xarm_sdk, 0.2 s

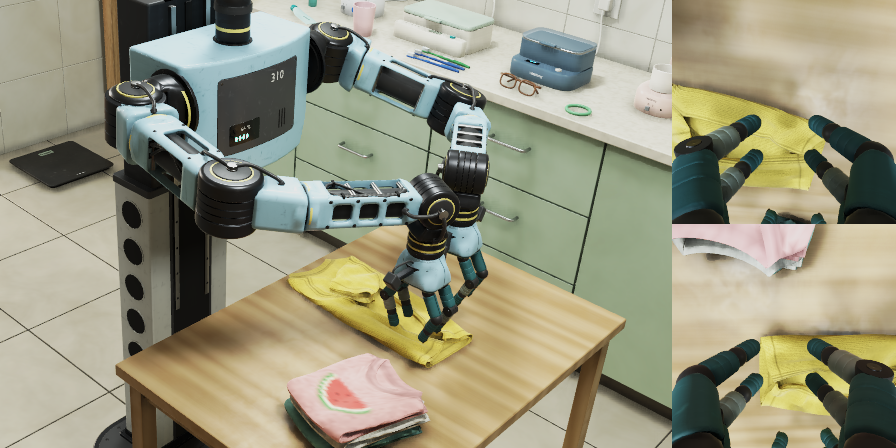R 526 -51 877, 0 0 -100, -100 3 0, 41, tips 18 -29 131, 19 29 131, -19 29 131, -19 -28 131. L 503 76 875, 0 0 -100, 100 8 0, 41, tips 19 29 131, 19 -28 131, -19 -28 130, -19 28 131. Base. Camera 1196 -1152 1766, -53 69 -49, 77 64 7
right.set_servo_cartesian([525.9, -51.2, 877.2, 179.8, 0.1, -91.7])
right.set_gripper_position(314)
right.move_thumb(18.4, -28.8, 131.2)
right.move_index(18.6, 28.7, 131.1)
right.move_middle(-18.6, 28.8, 131.1)
right.move_ring(-18.6, -28.5, 131.1)
left.set_servo_cartesian([503.3, 76.5, 874.7, -179.7, -0.1, 94.8])
left.set_gripper_position(315)
left.move_thumb(18.6, 29.4, 130.8)
left.move_index(18.6, -28.2, 130.9)
left.move_middle(-18.6, -28.1, 130.4)
left.move_ring(-18.6, 28.0, 130.8)
base.move(0.0, 0.0, 0.0)

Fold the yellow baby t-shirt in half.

right.set_servo_cartesian([525.7, -50.9, 877.2, 179.8, 0.1, -91.7])
right.set_gripper_position(308)
right.move_thumb(18.4, -28.9, 131.1)
right.move_index(18.6, 27.5, 131.2)
right.move_middle(-18.6, 27.6, 131.1)
right.move_ring(-18.6, -29.4, 131.1)
left.set_servo_cartesian([518.7, 75.2, 875.0, -180.2, -0.2, 90.8])
left.set_gripper_position(272)
left.move_thumb(18.6, 26.4, 130.8)
left.move_index(18.6, -23.2, 130.9)
left.move_middle(-18.6, -23.1, 130.4)
left.move_ring(-18.6, 23.0, 130.8)
base.move(-0.1, 0.1, 0.0)
